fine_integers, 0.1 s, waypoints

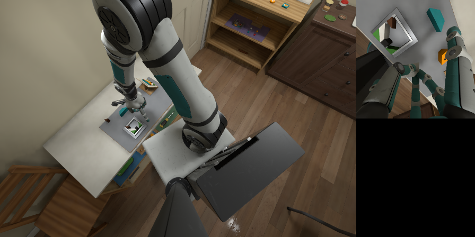R 420 149 129, 3 0 -100, 37 -93 1, 8, tips 0 -13 147, 97 -32 141, 5 7 146, -8 11 147, -92 -30 143. Camera -12 157 895, 30 -20 -93, -55 -83 0
42041,14923,12854,30837,5965,434,750,0,-1261,14681,9723,-3185,14148,520,724,14624,-790,1123,14673,-9210,-2975,14343

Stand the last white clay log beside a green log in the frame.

40384,19153,11269,31117,4977,416,0,0,-323,14165,9561,-3138,14225,111,100,14186,-355,253,14176,-8867,-2860,14514
